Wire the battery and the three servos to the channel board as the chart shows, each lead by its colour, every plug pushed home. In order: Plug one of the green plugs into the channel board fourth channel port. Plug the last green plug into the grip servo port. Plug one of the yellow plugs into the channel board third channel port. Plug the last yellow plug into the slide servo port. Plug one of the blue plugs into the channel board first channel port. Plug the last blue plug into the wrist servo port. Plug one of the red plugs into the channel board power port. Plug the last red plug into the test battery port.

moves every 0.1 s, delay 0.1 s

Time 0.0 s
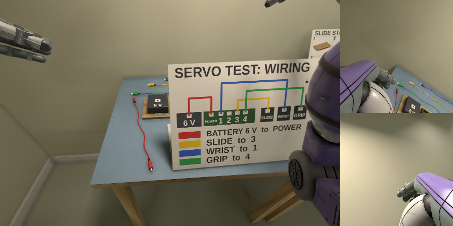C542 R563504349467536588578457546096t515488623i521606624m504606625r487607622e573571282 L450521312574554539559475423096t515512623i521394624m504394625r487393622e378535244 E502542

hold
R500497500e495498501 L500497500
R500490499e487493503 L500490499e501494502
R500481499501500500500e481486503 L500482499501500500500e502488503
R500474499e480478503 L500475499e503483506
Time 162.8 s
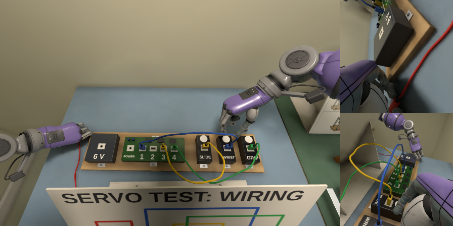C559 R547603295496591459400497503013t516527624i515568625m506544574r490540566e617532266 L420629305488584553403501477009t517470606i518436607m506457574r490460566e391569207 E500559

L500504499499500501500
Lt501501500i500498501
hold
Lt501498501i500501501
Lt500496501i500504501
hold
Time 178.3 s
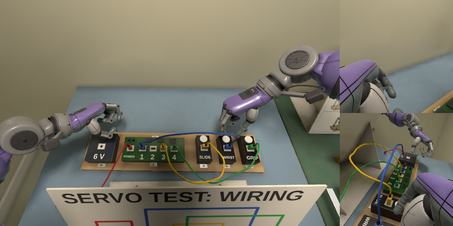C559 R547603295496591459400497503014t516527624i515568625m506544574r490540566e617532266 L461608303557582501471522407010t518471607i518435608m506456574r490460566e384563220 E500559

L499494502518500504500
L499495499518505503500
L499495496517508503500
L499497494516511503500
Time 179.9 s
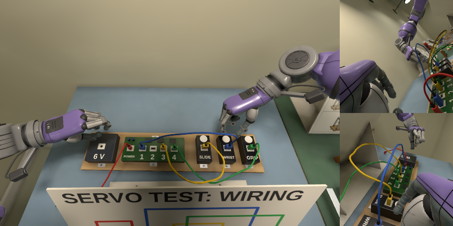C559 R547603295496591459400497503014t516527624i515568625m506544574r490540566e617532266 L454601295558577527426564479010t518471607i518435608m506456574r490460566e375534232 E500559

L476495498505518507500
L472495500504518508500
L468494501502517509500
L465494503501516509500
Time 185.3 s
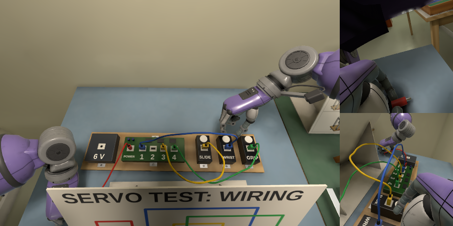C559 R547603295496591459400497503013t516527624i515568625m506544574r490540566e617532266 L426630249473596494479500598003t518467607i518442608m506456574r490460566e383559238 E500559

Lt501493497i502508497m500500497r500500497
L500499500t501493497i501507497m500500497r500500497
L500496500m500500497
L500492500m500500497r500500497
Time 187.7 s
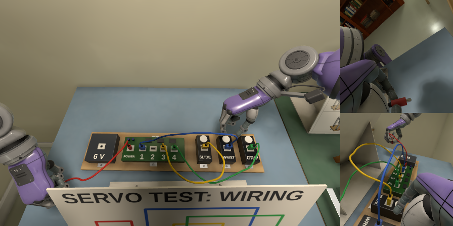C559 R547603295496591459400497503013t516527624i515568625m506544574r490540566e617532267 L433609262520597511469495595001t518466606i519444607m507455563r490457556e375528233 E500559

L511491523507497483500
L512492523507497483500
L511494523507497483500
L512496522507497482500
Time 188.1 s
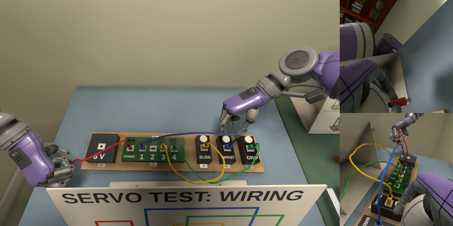C559 R547603295496591459400497503013t516527624i515568625m506544574r490540566e617532267 L438604272542588522463495593001t518465606i519444607m507455563r490457556e375526233 E500559

L511498521506497483500
L510500520506497483500
L510502520507496483500
L509504517507496483500
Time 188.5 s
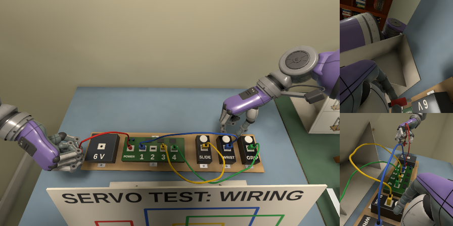C559 R547603295496591459400497503013t516527624i515568625m506544574r490540566e617532266 L444603281562572531458496591001t518465606i519444607m507455563r490457556e375531234 E500559

L507507514507497483500
L506508511506497484500
L504509508505497487500
L503512505504498491500
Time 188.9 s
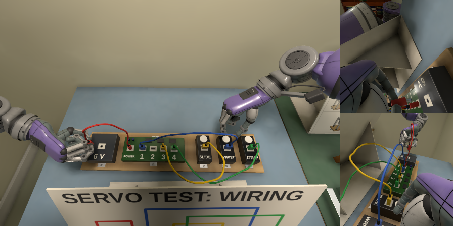C559 R547603295496591459400497503013t516527624i515568625m506544574r490540566e617532266 L448604288575552541453499588001t518465606i519444607m507455563r490457556e376539235 E500559

L502514504503499494500
L502510502
hold
L500500500500500500500
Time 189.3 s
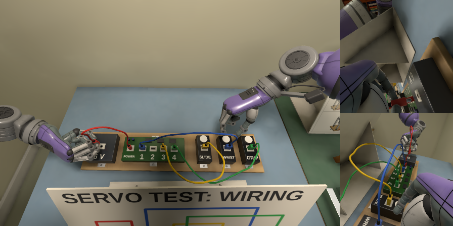C559 R547603295496591459400497503013t516527624i515568625m506544574r490540566e617532266 L449608290579542544451500587001t518465606i519444607m507455563r490457556e377545235 E500559

hold
hold
L501501500498500501500
L501503500495500502500
L502504500494500502500
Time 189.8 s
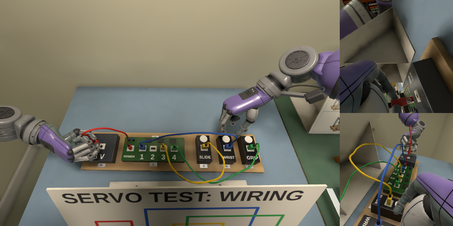C559 R547603295496591459400497503013t516527624i515568625m506544574r490540566e617532266 L449609290579543544451501587001t518465606i519444607m507455563r490457556e377546235 E500559

L502504500494500501500
L501504501496500501500
L500503500
L500503500
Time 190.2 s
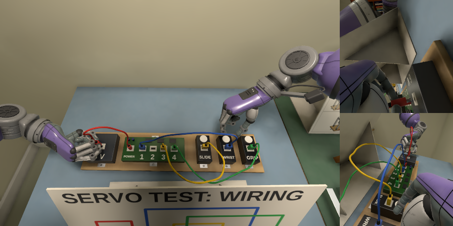C559 R547603295496591459400497503013t516527624i515568625m506544574r490540566e617532266 L449611290578548540451506587001t518465606i519444607m507455563r490457556e378548236 E500559

L500504500
L500505500
L500504500
L500503500497500505500
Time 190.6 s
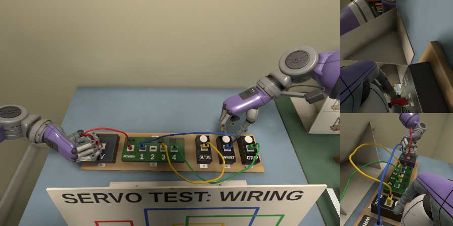C559 R547603295496591459400497503013t516527624i515568625m506544574r490540566e617532267 L449612290578548540451506587001t518465606i519444607m507455563r490457556e379549237 E500559

L500502500495501510500
L500501500494501512500
L500501501493501512500
L500501501493501513500
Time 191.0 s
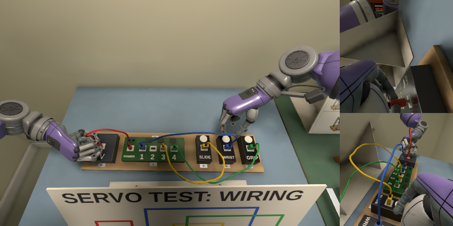C559 R547603295496591459400497503013t516527624i515568625m506544574r490540566e617532267 L449613290574556537452506587001t517465605i519443607m507455563r490457556e378548238 E500559

L500501501493501512500t501493497i501508496
L499501500496500508500
hold
hold
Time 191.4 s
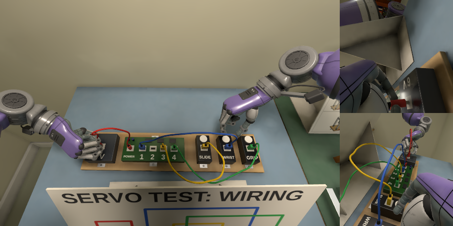C559 R546603295496591459400497503014t516527624i515568625m506544574r490540566e617532266 L449613290563571530452506587001t517465606i518443608m507455563r490457556e379548240 E500559

hold
hold
Lt503487494i503513493m500500501r500500501
Lt503480488i504519487
L499502500t504479487i505520486
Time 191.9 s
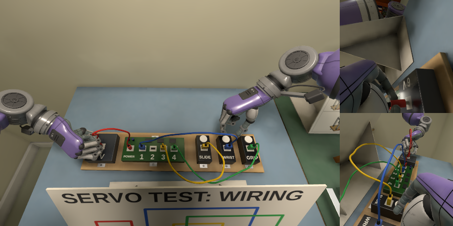C559 R546603295496591459400497503013t516527624i515568625m506544574r490540566e617532267 L449613290563572530451506587001t517465606i518444608m507455563r490457556e379548240 E500559

L498504500500501500500t504479487m500500499
L497505500499504500500r500500499
L497506501499505500500
L497505500500501500500
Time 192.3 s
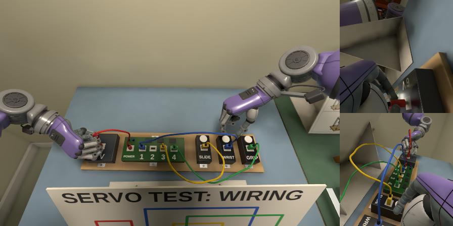C559 R546603295496591459400497503013t516527624i515568625m506544574r490540566e616532267 L449614290564572528453506588000t516464606i518443608m507455563r490457556e379549241 E500559

L497505498500496501500
L498505498500492501500
L500505498500492500500
L500505500500498500500
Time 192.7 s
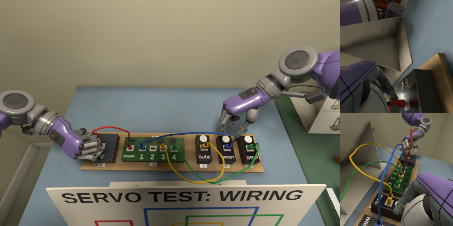C559 R546603295496591459400497503014t516527624i515568625m506544574r490540566e616532267 L449614290563572531450506587000t515464606i518443608m507455563r490457555e379549240 E500559

L499505501500505500500
L498505502500508500500
L497506502500507501500
L497506500500501501500
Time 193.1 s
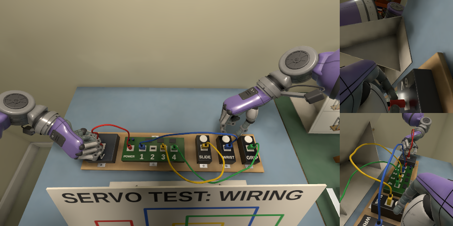C559 R546603295496591459400497503013t516527624i515568625m506544574r490540566e616532267 L449614290564571529453506588000t515464606i518443608m507455563r490457555e379550241 E500559

L498506499500496500500
L498504499500495500500
L499504500
L499502500
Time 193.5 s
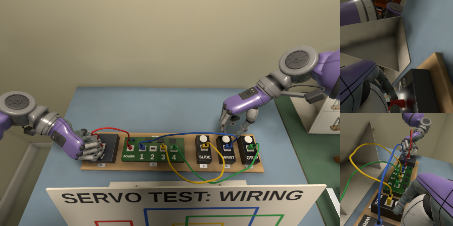C559 R546603295496591459400497503013t516527624i515568625m506544574r490540566e617532267 L449615290563572530452506587000t515464606i518443608m507455563r490457555e379550240 E500559

L499501500
L500500500
hold
hold
Lt504481488i504519487m500500501r500500501
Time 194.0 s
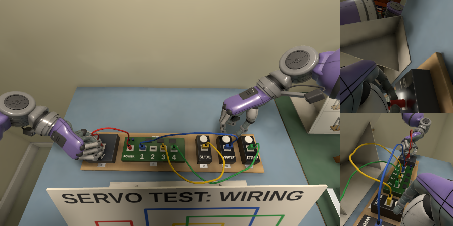C559 R547603295496591459400497503013t516527624i515568625m506544574r490540566e617532266 L449615290563572530451506587000t516464606i518443608m507455563r490457555e379549240 E500559

Lt503491496i502508494m500501505r500501505
Lt502503501i500495499m500502508r500501507
Lt502508501i499490500m500500506r500500507
Lt501509501i498489500m499500507r500501507
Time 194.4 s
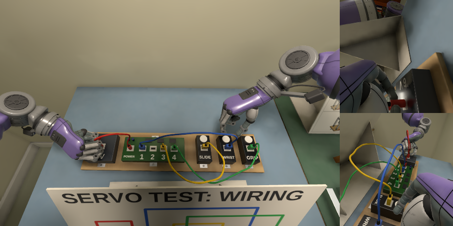C559 R547603295496591459400497503014t516527624i515568625m506544574r490540566e617532266 L449615290563572530451506587002t517466606i519441607m507457569r490458561e379549240 E500559

Li498493500m499499507r500502507
Lt500502500i500499500m500499505
Li500501500m500499505r500501503
L499500499r500500501
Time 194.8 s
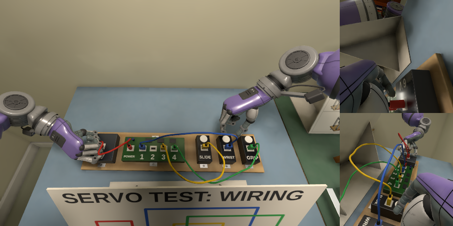C559 R547603295496591459400497503013t516527624i515568625m506544574r490540566e617532267 L449615290563572530451506587014t517473607i517433608m506457574r490460568e379549240 E500559

L496498498
R500496504 L493494496r500499499
R500487512 L488491493m500500499
R503478519 L483489491m500500498r500500498
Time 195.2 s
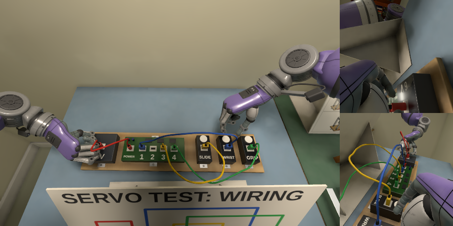C559 R546602296496591459400497503013t516527624i515568625m506544574r490540566e617532267 L446613288563572530451506587014t518473607i517433607m506456577r490460568e378547239 E500559

R507472520 L479486489
R513468517 L475482489m500500498
R519463514 L472477490r500500499
R523461510e505485492 L472474493
